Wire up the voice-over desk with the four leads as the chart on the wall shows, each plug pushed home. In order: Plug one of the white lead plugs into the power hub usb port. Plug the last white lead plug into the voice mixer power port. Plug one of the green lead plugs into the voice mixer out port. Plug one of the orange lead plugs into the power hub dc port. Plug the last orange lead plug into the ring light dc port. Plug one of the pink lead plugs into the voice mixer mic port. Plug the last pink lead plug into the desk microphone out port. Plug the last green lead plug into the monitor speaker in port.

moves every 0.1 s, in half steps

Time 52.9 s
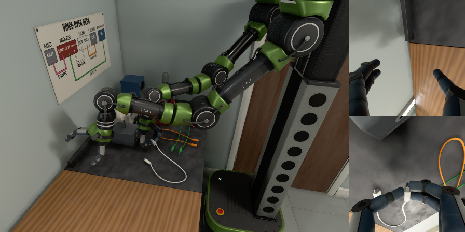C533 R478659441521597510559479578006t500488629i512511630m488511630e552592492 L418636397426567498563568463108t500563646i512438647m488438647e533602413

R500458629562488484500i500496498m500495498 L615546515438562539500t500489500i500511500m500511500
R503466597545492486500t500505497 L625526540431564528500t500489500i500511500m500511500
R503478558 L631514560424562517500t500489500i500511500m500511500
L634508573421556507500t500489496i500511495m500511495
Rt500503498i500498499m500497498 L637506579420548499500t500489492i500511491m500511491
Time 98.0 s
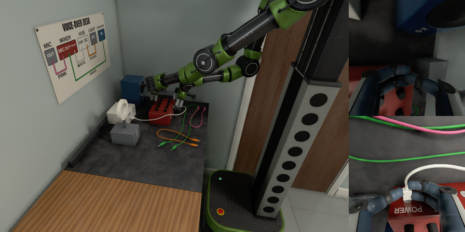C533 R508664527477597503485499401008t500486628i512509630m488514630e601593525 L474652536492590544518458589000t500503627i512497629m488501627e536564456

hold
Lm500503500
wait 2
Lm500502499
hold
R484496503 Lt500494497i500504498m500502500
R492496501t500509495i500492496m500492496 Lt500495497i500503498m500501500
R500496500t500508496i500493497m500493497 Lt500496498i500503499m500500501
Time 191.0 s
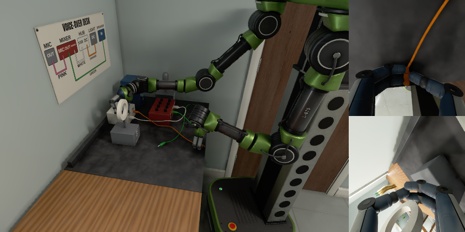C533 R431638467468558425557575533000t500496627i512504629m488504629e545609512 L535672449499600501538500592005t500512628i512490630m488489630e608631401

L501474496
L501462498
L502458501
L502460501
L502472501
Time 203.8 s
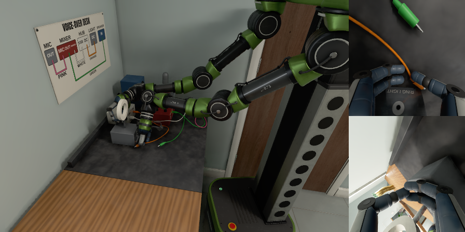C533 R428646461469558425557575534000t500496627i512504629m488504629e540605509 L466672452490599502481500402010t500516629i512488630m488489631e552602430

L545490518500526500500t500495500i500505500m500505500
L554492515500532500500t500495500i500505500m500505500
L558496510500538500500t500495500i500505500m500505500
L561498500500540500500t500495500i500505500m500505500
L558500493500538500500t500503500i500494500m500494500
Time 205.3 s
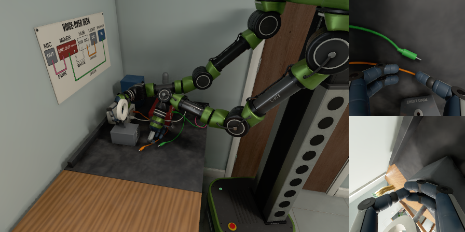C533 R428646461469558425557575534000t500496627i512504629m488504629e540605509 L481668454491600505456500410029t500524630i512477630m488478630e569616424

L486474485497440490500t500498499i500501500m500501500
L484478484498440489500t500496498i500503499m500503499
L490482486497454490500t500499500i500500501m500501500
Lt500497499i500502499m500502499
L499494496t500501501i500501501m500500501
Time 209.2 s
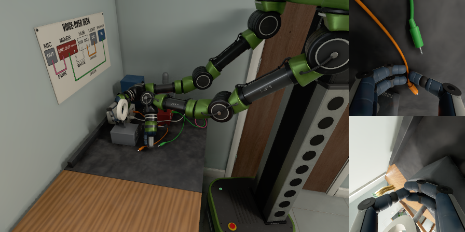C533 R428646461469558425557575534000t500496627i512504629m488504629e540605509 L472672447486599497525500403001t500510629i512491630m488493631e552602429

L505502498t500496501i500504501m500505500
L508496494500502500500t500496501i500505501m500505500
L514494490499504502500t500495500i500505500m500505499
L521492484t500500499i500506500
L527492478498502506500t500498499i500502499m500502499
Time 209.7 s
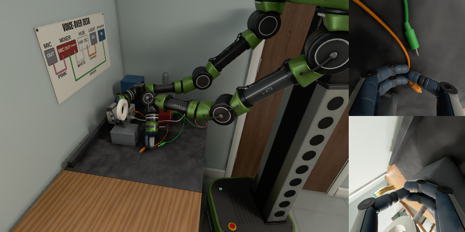C533 R428646461469558425557575534000t500496627i512504629m488504629e540605509 L473671446486599497524500403000t500508630i512495632m488497632e554605428

L530492475497502508500t500496497i500503497m500504497
L533494473497500508500t500492496i500504497m500505497
L531496473499500508500t500494497i500503497m500504497
L528498476499500508500t500496498i500502499m500503498
L519498481t500503499i500496499m500496499
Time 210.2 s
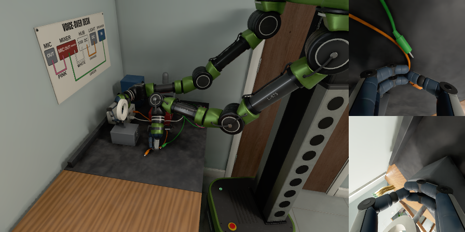C533 R428646461469558425557575534000t500496627i512504629m488504629e540605509 L478670441481598496524500403000t500507630i512495631m488497632e563613424

Lt500511499i500488499m500487499
Lt500514500i500486500m500484499
hold
Li500494500
hold
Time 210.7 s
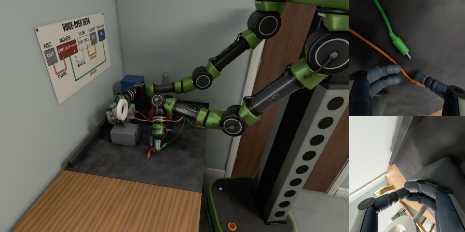C533 R428646461469558425557575534000t500496627i512504629m488504629e540605509 L479670440480598495524500403024t500521630i512480630m488480630e565614423

hold
L503492499499504502500
L505478498498512506500
L506464496497518509500
L510450491498522512500
L514442486498524512500
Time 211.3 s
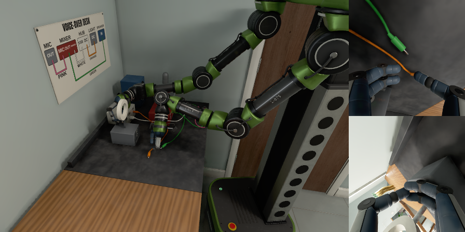C533 R428646461469558425557575534000t500496627i512504629m488504629e540605509 L480665439475597496515500401024t500521630i512480630m488480630e568617421

L516438480498526512500
L515446482498522512500
L512462485499516508500
hold
hold
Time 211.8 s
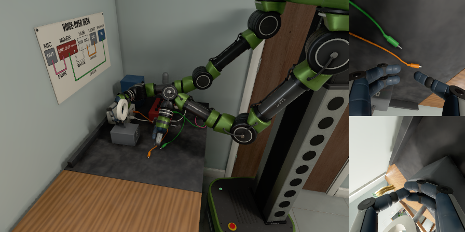C533 R428646461469558425557575534000t500496627i512504629m488504629e540605509 L482657437469595499503500400024t500521630i512480630m488480630e575621418

hold
hold
R506488506 L495500496513486505500t500498500i500502500m500502500
R510476514t500501499i500498499m500498499 L489500490526474509500t500497499i500501500
R513464524t500495501i500504501m500504501 L481500483543456515500t500497500i500503500m500503500
R513454528501498503500t500494502i500505501m500505501 L474498476553444517500t500498499i500501500m500501500
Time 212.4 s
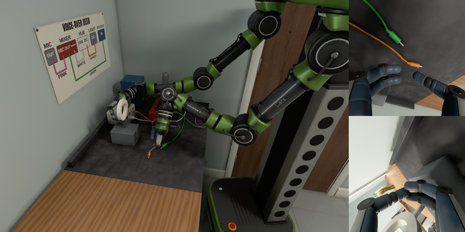C533 R429643463469558425557575534000t500495628i512504630m488504630e542607510 L480657436465594506513511401020t500519629i512482630m488482630e574621416

R505448527514496515500t500490502i500510501m500510501 L471496473560436515500t500496498i500503499m500502499
R496444522527492533500t500495501i500505500m500505500 L470494470564430512500t500495500i500505500m500505500
R486442516540488550500t500493500i500507500m500507500 L470494470565428508500
R481440510550484562500t500496500i500504500m500504500 L470492470564426504500t500497502i500504501m500504501
R476436507555482568500t500494500i500506500m500506500 L470490470564426499500t500499500i500502500
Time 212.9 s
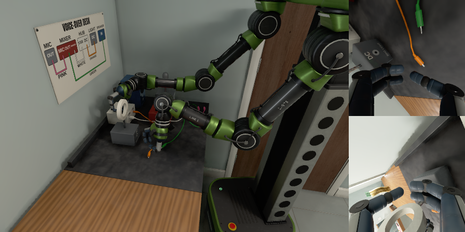C533 R428633468459563434539577550012t500485629i512514630m488514630e544608511 L473656432451584524551550430010t500514629i512487630m488487630e573622410

R476434502558482571500 L470488470563426495500t500498499m500502499
R475430498557482573500t500496500i500505500m500505500 L468488470563426490500t500496500i500503500m500503500
R477428494557482573500t500497500 L466486469562426486500t500495500i500505500m500505500
R479426488557480573500 L466484469562424481500
R483426483557478573500 L466484471560426479500t500495500i500505500m500505500
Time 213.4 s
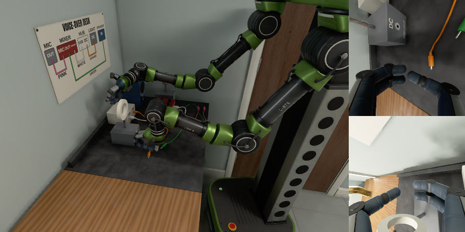C533 R422621468436561453497559580023t500479629i512520630m488520630e544608509 L466654426443576531577563487000t500509629i512491631m488491631e569620404

R487426476554478574500 L466482471559426476500t500498500i500502500m500502500
R489424471554478574500 L466478471558426474500t500498499i500502499m500502499
R495424466553476574500 L468476472557428469500t500496497i500504498m500504498
R499424461553474572500 L467474474556428467500t500494496i500505497m500505497
R505428457553474572500 L468474472557428465500t500495497i500504498m500504498
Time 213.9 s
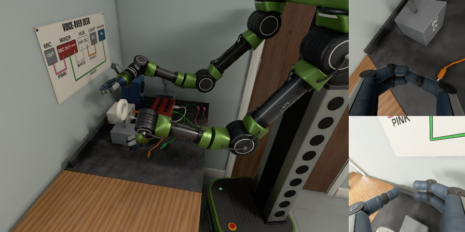C533 R419606463417540461464516592024t500479630i512520630m488520630e543607506 L459650421442575531578541548000t500504628i512495629m488496630e563617398

R509432450553472572500 L469472472555430464500
R514436443551472571500 L472470471556430462500m500503499
R519438441551470571500 L472470471554432460500
R525444435552468569500 L472468471554432460500
R529450430550466569500 L474466472555434458500i500503499
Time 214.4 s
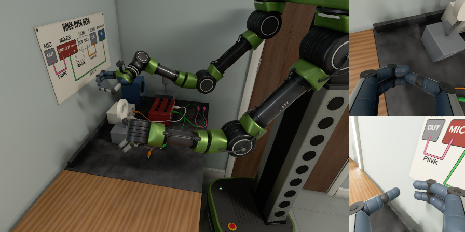C533 R421593452412515454452463580024t500479630i512520630m488520630e543607502 L453645416447579532550499586000t500504627i512496629m488496630e559614393

R535456425551464567500 L475464470553434457500
R542462424551464567500 L473462469556434456500
R546470423551462567500 L471464469556436456500
R548480424548462562500 L470464470553440457500
R536488445535472544500 L478472477540456470500
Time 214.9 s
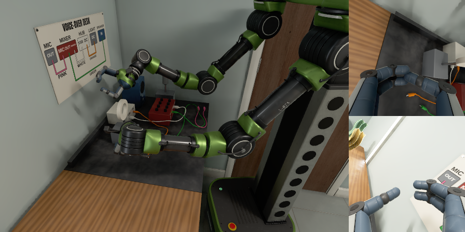C533 R428586437424497436462421548024t500479630i512520630m488520630e543606497 L447639410456581540503457590000t500504627i512496629m488496630e556611388

R524494468 L488482487523474483500
hold
hold
hold
hold
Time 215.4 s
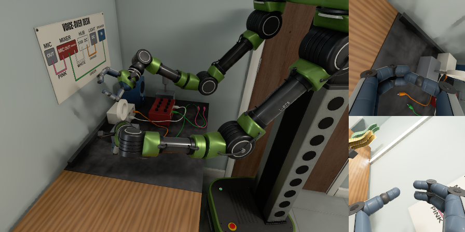C533 R431585432429495430468413538024t500479630i512520630m488520630e543606496 L445637408458580543490449585000t500504627i512496629m488496630e555610387

hold
hold
L504498501
R501498503
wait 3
R520500479514486520500 L491488490517480487500
R539502454529474538500 L478476477534462476500
R557508435543462551500 L471470469543452468500
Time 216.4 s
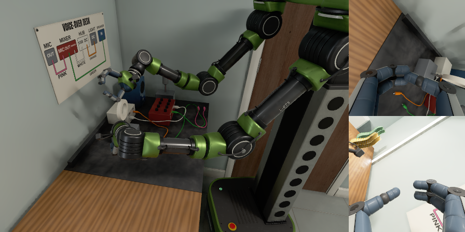C533 R434586429435494424475407529024t500479630i512520630m488520630e543606495 L443635407459579546477442578000t500504627i512496629m488496630e555610387

R566516428548456557500 L471472467542454472500
R570526429550454558500 L479478476530468481500
R571534432550452556500
R572542441551452554500
R574550446552450552500
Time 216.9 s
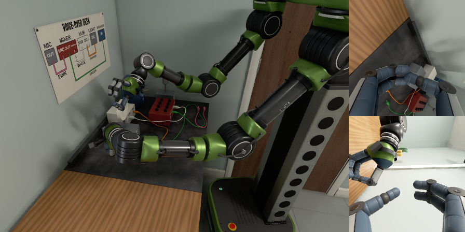C533 R447592415462504408509401492024t500479630i512520630m488520630e545607490 L440632403459576551458435563000t500504627i512496629m488496630e554609385

R574558452552448552500
R575562456550448550500
R575570463550446550500
R572574470551446548500
R571578478552444546500
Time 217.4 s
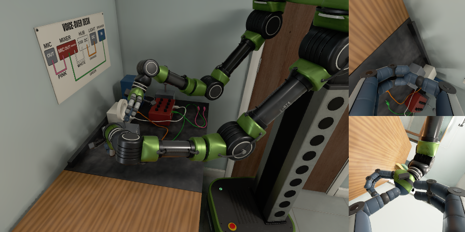C533 R462606406491529405547417470024t500479630i512520630m488520630e548608486 L440632403459575551457435562000t500504627i512496629m488496630e554609385

R569580486552444544500
R566582494552442544500
R563584501551442541500
R561586509551440541500
R558584516552440539500
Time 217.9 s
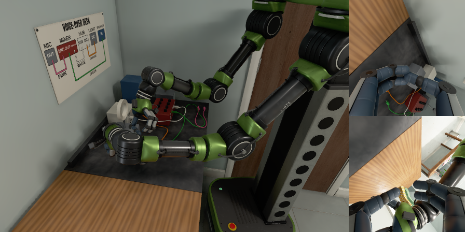C533 R474623405513561422579446471024t500479630i512520630m488520630e552610482 L440632403459575551457435562000t500504627i512496629m488496630e554609385

R553582523554438540500
R549578530552438539500
R545576535552436539500
R541572540552436539500
R536566542552436539500
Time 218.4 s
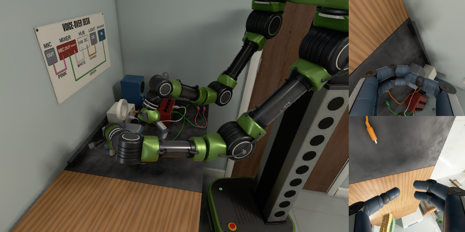C533 R483639412519588456597476494024t500479630i512520630m488520630e558613480 L440632403459575551457435562000t500504627i512496629m488496630e554609385

R533560544552434539500
R527552543551434541500
R523546542549434541500
R516536538544438537500
R512526532536448532500
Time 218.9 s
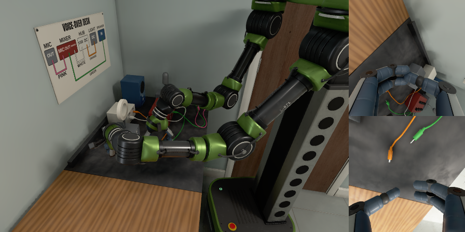C533 R488649420506600493595496532024t500479630i512520630m488520630e566617480 L440632403459575551457435562000t500504627i512496629m488496630e554609385

R507514522524464521500
hold
hold
hold
hold
hold
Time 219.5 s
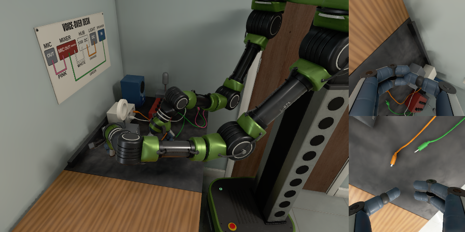C533 R488650422499600502590500543024t500479630i512520630m488520630e569619481 L440632403459575551457435562000t500504627i512496629m488496630e554609385

B500503497
B500511488
B500523475
B501534461
L502500494 B502545450
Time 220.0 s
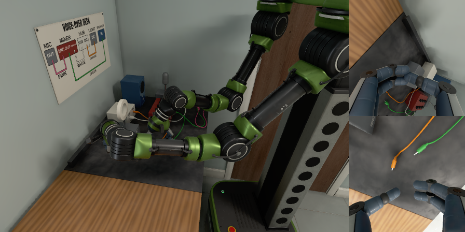C533 R486650424499600502594500535024t500479630i512520630m488520630e572619476 L437632409463576554463435566000t500504627i512496629m488496630e550609381

B502553441
B503558435
B503561431
B504562431
B503560433
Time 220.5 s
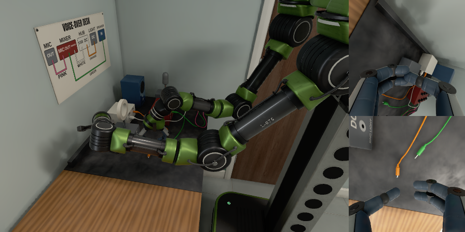C533 R481650428500600502599500512024t500479630i512520630m488520630e577619459 L429632425478575562480434573000t500504627i512496629m488496630e533609372

B503554438
B502547446
B502539457
B501528469
B500516482
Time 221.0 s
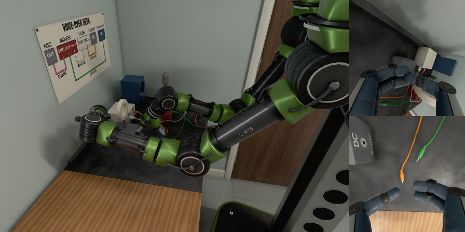C533 R478650431501600502600500496024t500479630i512520630m488520630e578619445 L426632437488575565492434575000t500504627i512496629m488496630e519609367

hold
hold
hold
hold
hold
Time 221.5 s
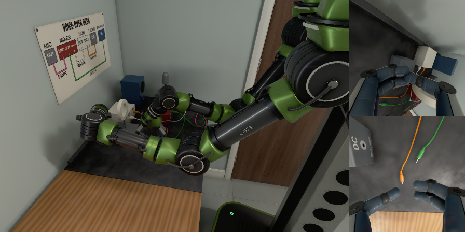C533 R479650432500600502600500495024t500479630i512520630m488520630e578619445 L427632438488576564492435575000t500504627i512496629m488496630e519609367

R496522499
R490546502t500502499i500498500m500498500
R487566506t500502500
R483574507t500502499 L505498503
R483574505t500502500i500498500m500498500
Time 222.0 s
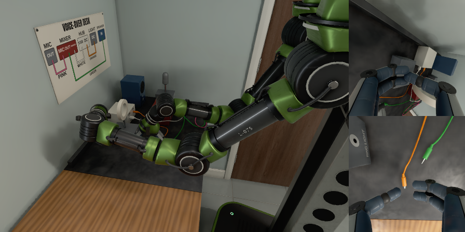C533 R476660432501600502600499495020t500481629i512518630m488518630e577619445 L427632437488576564492435575000t500504627i512496629m488496630e519609367

R484570502t500502499
R490560502t500499500i500500501m500500501
R496548503t500500501i500499500m500499500
R500538502
R502532502
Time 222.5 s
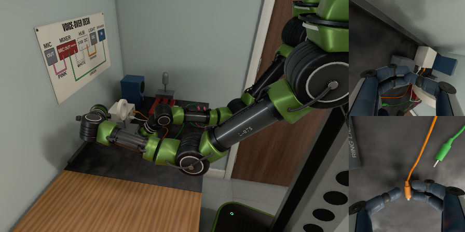C533 R474671432501600502600500495018t500481630i512517631m488517631e577619445 L427632437488575565492435575000t500504627i512496629m488496630e519609367

R502522500
hold
hold
Rt500503501i500496500m500496500
Ri500495500m500495500
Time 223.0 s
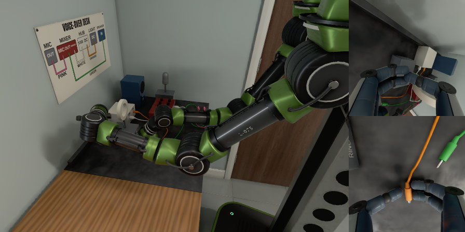C533 R473672432499600502600501495014t500484628i512515630m488515630e577619445 L427632437488575565492435575000t500504627i512496629m488496630e519609367

Rt500503501i500495500
Rt500503501i500495500m500495500
R506506501t500503501i500495500m500495500
Rt500498501i500495500m500501500
Rt500500501i500499499m500499499
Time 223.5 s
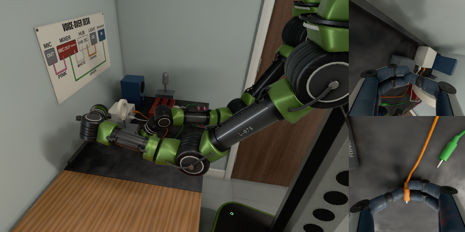C533 R473672432500600502600500495007t500487628i512509631m488512631e577619445 L427632437488575565492435575000t500504627i512496629m488496630e519609367

Rt500503499i500498498m500497498
Rt500506498i500496498m500495498
Ri500496498m500494498
R506498501m500495498
R506488501i500496498
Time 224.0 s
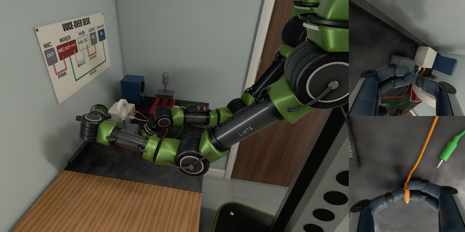C533 R474672432500600502600500495005t500488628i512509630m488511630e577619445 L427632437488575565492435575000t500504627i512496629m488496630e519609367

R504474501
R502460502
R502454500
R504458499
R504470499
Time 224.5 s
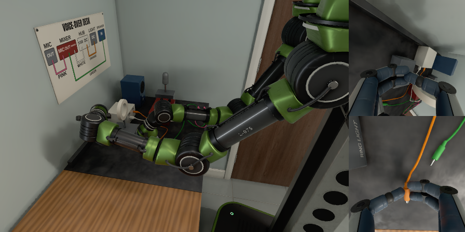C533 R474666432500600502600500495005t500488628i512509630m488511630e577618445 L427632437488575565492435575000t500504627i512496629m488496630e519609367

hold
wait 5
R502498502
hold
R503498504
hold
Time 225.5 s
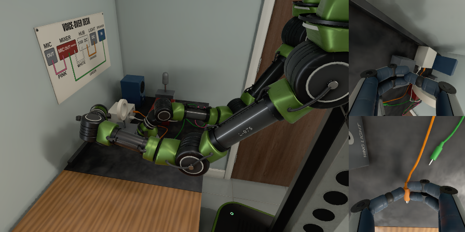C533 R474664432500600502600500495005t500488628i512509630m488511630e576618445 L427632437488575565492435575000t500504627i512496629m488496630e519609367

hold
hold
hold
R508490497495520495500 L502502512
R513484494490540487500 L500506524
R515480494485568482500 L498510539500502500500
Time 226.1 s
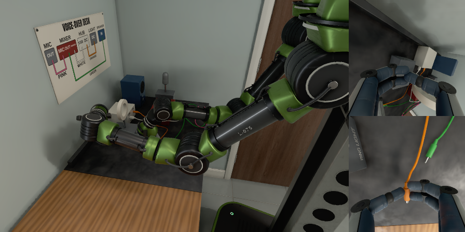C533 R475663432504600499599496484005t500488628i512509630m488511630e576618445 L426633439488575565492434575000t500504627i512496629m488496630e518609368

R516482496484588478500 L497514549
R507486503486604478500 L496518555
R496486511489614481500 L497520557
R484490529494618485500 L497520557
R479492546496620490500 L496518555
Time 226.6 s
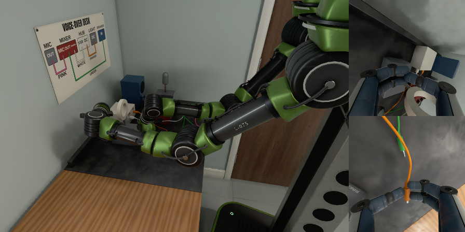C533 R476661432511598485570482431005t500488628i512509630m488511630e567612443 L426636448489575565493434575000t500504627i512496629m488496630e516605372

R476492568495616495500 L498516551
R479494586494608499500 L499516545500498500500
R483498602492598499500
R490502605490584500500 L502504516
R486508581492560501500
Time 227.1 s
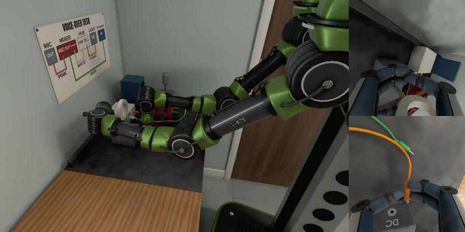C533 R471661450498597475503475403005t500488628i512509630m488511630e560607449 L425639456489575565492435575000t500504627i512496629m488496630e514602376

R482512551496534501500
R483510523
R489504508
hold
hold
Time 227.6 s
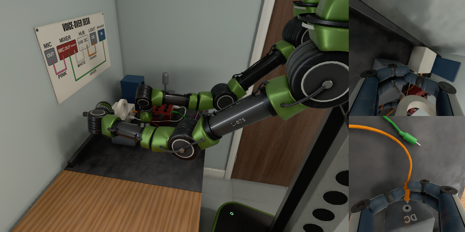C533 R468663454495597475493474404005t500488628i512509630m488511630e557604452 L425639456489575565492434575000t500504627i512496629m488496630e514602376

hold
hold
hold
L504498501
hold
hold
L502498502
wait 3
R492496503500504498500 L503506506
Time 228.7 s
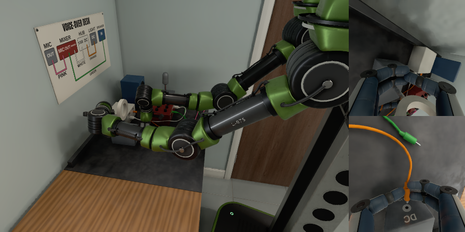C533 R468662454495597475493474404005t500488628i512509630m488511630e557604452 L425639457489575565492434575000t500504627i512496629m488496630e514602376

R484494504500506498500 L502516512
R483496505 L502524516
R486502504 L501526518
R490504502 L501528518
R494504501 L500528516
